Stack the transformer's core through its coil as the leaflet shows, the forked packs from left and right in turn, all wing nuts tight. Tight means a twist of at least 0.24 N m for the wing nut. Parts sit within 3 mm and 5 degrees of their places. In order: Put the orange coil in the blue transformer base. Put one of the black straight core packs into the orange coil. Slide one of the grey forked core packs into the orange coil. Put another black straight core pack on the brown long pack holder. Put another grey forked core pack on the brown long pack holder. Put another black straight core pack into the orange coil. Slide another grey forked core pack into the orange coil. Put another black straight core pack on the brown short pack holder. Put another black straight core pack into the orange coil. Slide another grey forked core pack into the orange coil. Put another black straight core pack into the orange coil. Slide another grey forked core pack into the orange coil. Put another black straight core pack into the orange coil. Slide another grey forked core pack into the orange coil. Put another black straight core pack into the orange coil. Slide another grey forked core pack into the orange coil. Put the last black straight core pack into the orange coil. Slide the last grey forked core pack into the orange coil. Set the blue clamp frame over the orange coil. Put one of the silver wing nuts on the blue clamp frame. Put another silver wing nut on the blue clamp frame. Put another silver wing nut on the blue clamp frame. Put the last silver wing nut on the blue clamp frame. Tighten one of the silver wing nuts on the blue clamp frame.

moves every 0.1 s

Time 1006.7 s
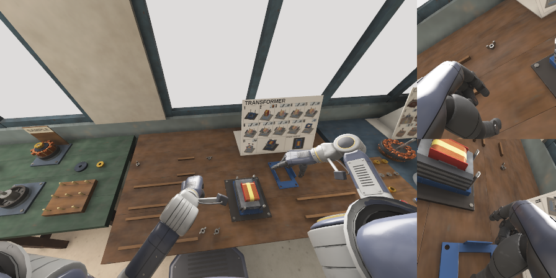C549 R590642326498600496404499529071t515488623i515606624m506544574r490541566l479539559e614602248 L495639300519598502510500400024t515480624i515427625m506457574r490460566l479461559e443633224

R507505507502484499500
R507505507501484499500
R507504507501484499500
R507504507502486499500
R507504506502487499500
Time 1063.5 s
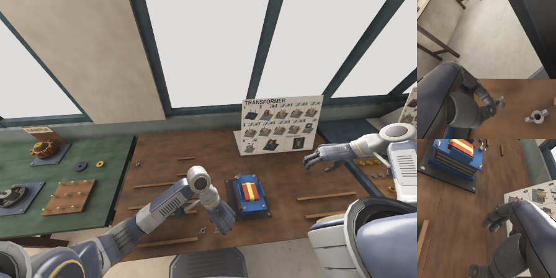C550 R613630325500600500403500526060t515509624i524584625m506585625r490541566l478539559e617595251 L510654276504600497431505572000t515459625i517445625m507456564r490458557l479459551e432632263

L504486501500490500500
L504486502500488500500
L505486502500486499500
L505486502500485499500
L505486503500485500500
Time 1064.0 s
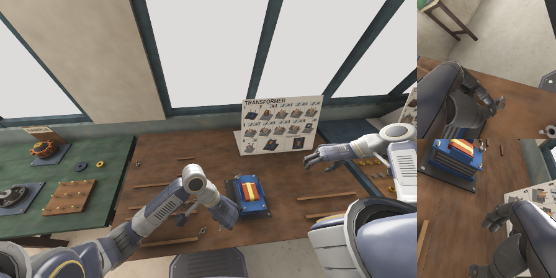C550 R613630325500600500403500526060t515509624i524584625m506585625r490541566l478539559e617595251 L514645278505600498415506553000t515459625i517445625m507455563r490458557l478459551e433632261

L506486503500485500500
L507487504500485500500e500498505
L507488504500485499500e500498505
L508490505500485499500
L509491506500485499500
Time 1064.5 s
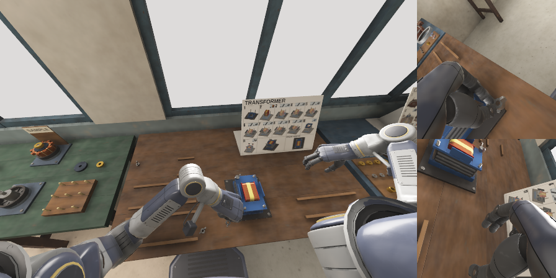C550 R613630325500600500403500526060t515509624i524584625m506585625r490541566l478539559e617595251 L518638281506600499404506526000t515459625i517445625m507455563r490458557l478459551e434632262

L509492507501485500500
L509494508501485500500
L510494509500485499500
L511495509500485499500
L511496509500485500500
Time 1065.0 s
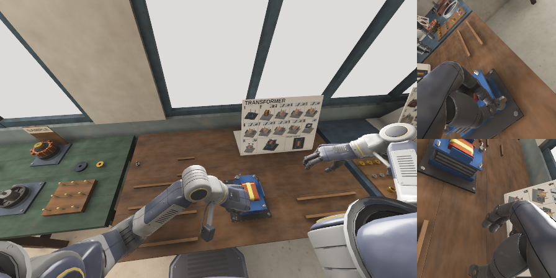C550 R613630325500600500403500526060t515509624i524584625m506585625r490541566l478539559e617595251 L524635286506600501400506498000t515459625i517445625m507455563r490458557l478459551e436631266

L511497509500485500500
L512499509501485499500
L512501508501485499500
L510503507500487500500
L508504505500489500500
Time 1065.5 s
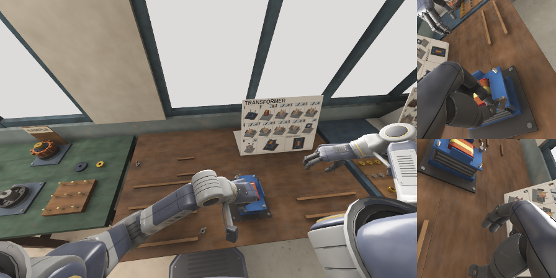C550 R613630325500600500403500526060t515509624i524584625m506585625r490541566l478539559e617595251 L531635291506600502404506471000t515459625i517445625m507455563r490458557l478459551e440630270

L506504504501492499500
L505504502501494499500
hold
hold
L499501499
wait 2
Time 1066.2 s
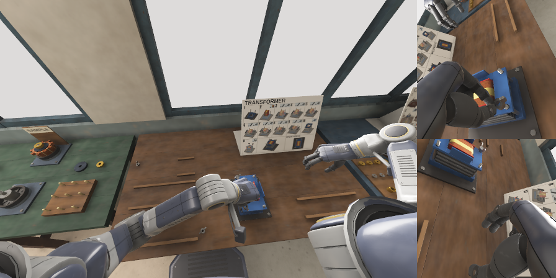C550 R613630325500600500403500526060t515509624i524584625m506585625r490541566l478539559e617595251 L533636292507600503407507464000t515459625i517445625m507455563r490458557l478459551e442630269

L499502499500500501500
L500503499500500502500
L501503499501500502500
L500503499
L499503499
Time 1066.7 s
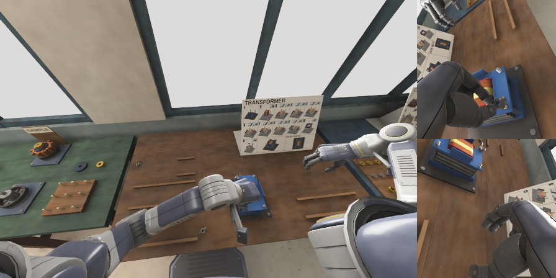C550 R613630325500600500403500526060t515509624i524584625m506585625r490541566l478539559e617595251 L533637292504600504407505465000t515459625i517445625m507455563r490458557l478459551e442630270

L499503499
hold
L499502499
L499502499
L499502499
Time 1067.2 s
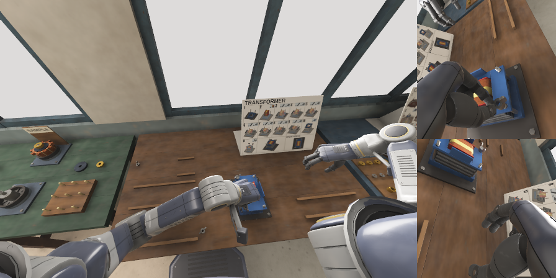C550 R613630325500600500403500526060t515509624i524584625m506585625r490541566l478539559e617595251 L533638292504600504407505465000t515459625i517445625m507455563r490458557l478459551e442630270

L499503499
L499503499500500501500
L499502499
L499502499
L499503499
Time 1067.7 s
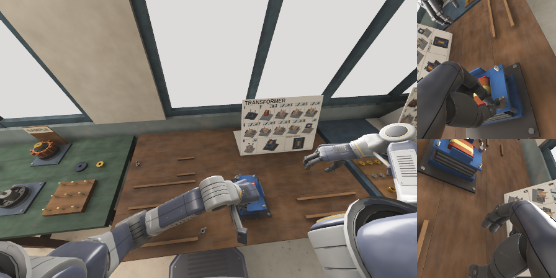C550 R613630325500600500403500526060t515509624i524584625m506585625r490541566l478539559e617595251 L533638292503600504407504464000t515459625i517445625m507455563r490458557l478459551e442630269

hold
L499502500
L499502500
L499502499
L499502499
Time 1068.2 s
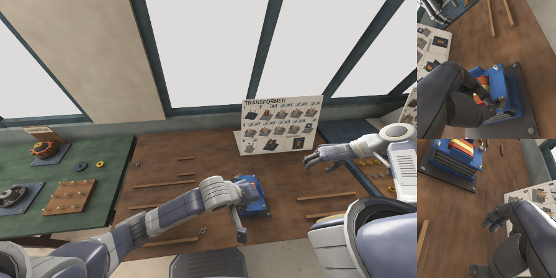C550 R613630325500600500403500526060t515509624i524584625m506585625r490541566l478539559e617595251 L533639293503600504407504464000t515459625i517445625m507455563r490458557l478459551e442631269

L499502499
L499502500
hold
L499501499
Lt502489496i501509497r499499499
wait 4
L500501500500508499500
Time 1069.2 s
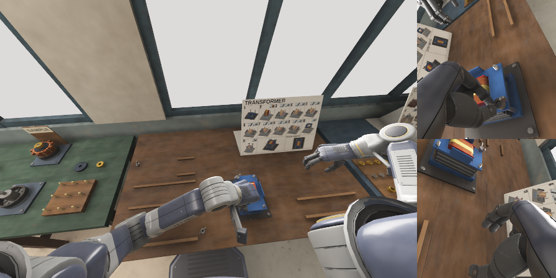C550 R613630325500600500403500526060t515509624i524584625m506585625r490541566l478539559e617595251 L533640292503600504407504465000t516459624i516445625m507455563r490457556l478459551e442631269

L501501501500516499500
L501501501500519500500
L502501501500520500500
L502501500500520500500
L502501500500519500500
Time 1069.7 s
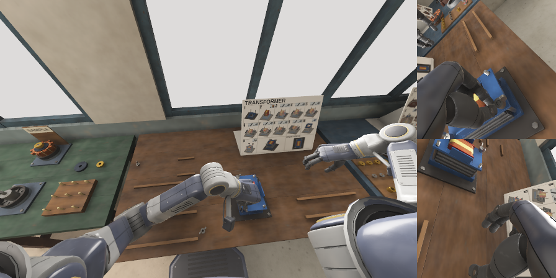C550 R613630325500600500403500526060t515509624i524584625m506585625r490541566l478539559e617595251 L534640293504600502400504498000t517460625i516446625m507455563r490457556l478459551e441627276

L502501500500519499500
L502501499500520499500
L502501499500520500500
L503501498500519500500
L503501498500519499500t500489496
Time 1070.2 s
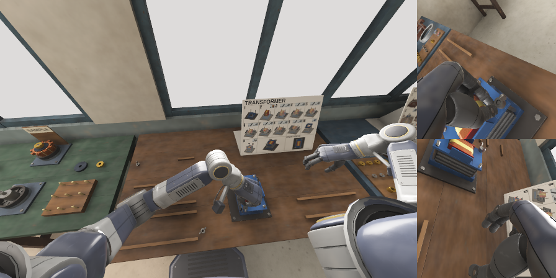C550 R613630325500600500403500526060t515509624i524584625m506585625r490541566l478539559e617595251 L535640293505600501406504534000t517460625i516446625m507455563r490457556l478459551e443622284

L502501498500520499500
L502501498500520500500
L502501497500520500500
L502501497500520500500
L502501497500519500500
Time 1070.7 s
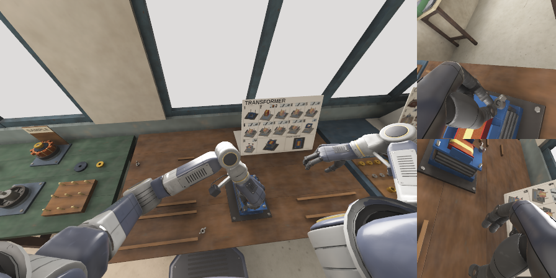C550 R613630325500600500403500526060t515509624i524584625m506585625r490541566l478539559e617595251 L536640292505600499425505566000t516460625i516446625m507455563r490457556l478459551e448616291

L502501496500519500500
L502501496500520500500
L502501496500520500500
L501501496500520500500
L501502496500520499500e516485510
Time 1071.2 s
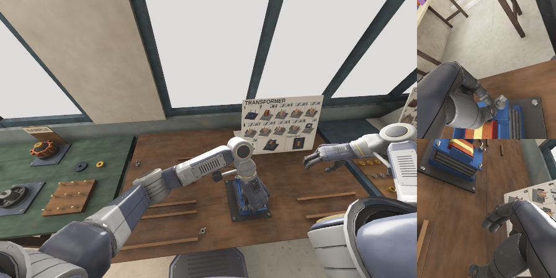C550 R613630324500600500403500526060t515509624i524584625m506585625r490541566l478539559e617595251 L537640291504600497454505589000t516460625i516446625m507455563r490457556l478459551e456610297

L501501496500520499500
L501501496500519500500
L501501496500519500500
L501501496500520500500t499488496
L501501495500520500500
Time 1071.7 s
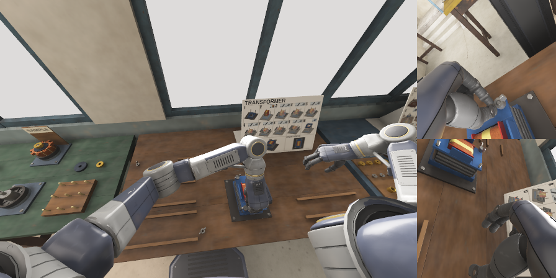C550 R613630324500600500403500526060t515509624i524584625m506585625r490541566l478539559e617595251 L538640290503600495489505599000t516460625i516446625m507455563r490457556l478459551e465603300

L501501495500520500500
L501501495500520500500
L500501495500520500500e519484502
L500501495500518500500e516480504
L500501496501511500500e511486503
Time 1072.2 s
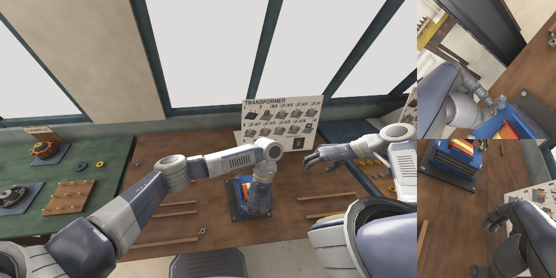C550 R613630324500600500403500526060t515509624i524584625m506585625r490541566l478539559e617595251 L538640289501600494524505597000t516460625i516446625m507455563r490457556l478459551e474595301

hold
L500501497500501500500
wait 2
Lt499491497i501507498
Lt500497499i501502499
Lt500501500i500499500
Lt500502500i500498500
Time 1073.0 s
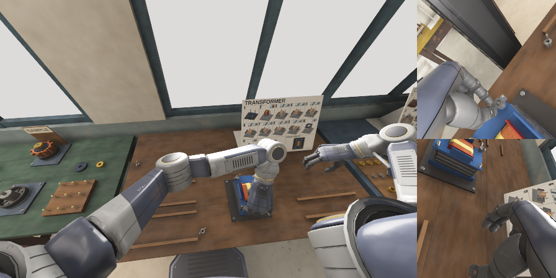C549 R614628322500600500403500525060t515509624i524584625m506585625r490541566l478539559e619594248 L539638286501600495528505596000t516461625i517445625m507455563r490457556l478459551e476592298

Lt499503500i499497500
Lt499504500i499495500
Lt499507499i499495500m500501505r500502503l500500503
Li499496500m500501504r500502506l500501503
Lt500503499m500501508r500501504l501502506
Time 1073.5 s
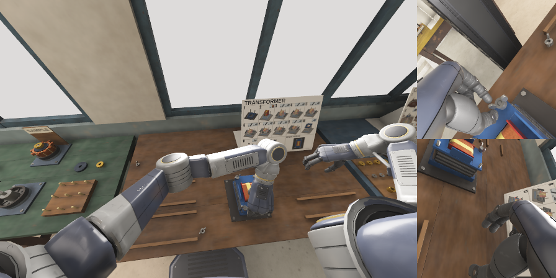C549 R614628322500600500403500525060t515509624i524584625m506585625r490541566l478539559e619594248 L539638286501600495528505596005t515468624i515439625m507456566r490459559l478459553e476592298

Lt500501500i500499500r500500502l500501504
Lm499499504r500500502l500500503
Lm499500502l500500502
Lm500500502r500500502
Lm500500502r500500502
Lm500500502r500500502l501500501
L499500499r500500502
